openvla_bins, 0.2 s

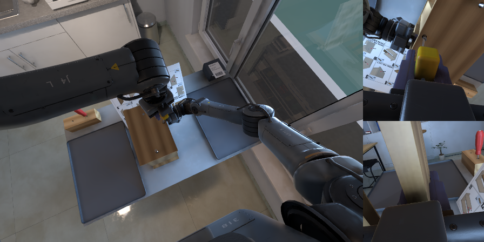R -150 0 786, -92 36 -13, -38 -87 30, 20. L -74 -28 567, 0 33 94, -78 59 -20, 26. Base. Camera 963, 0 -33 -94

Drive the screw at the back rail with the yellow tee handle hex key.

128 128 128 128 128 128 0 128 128 128 128 100 49 0 128 128 128
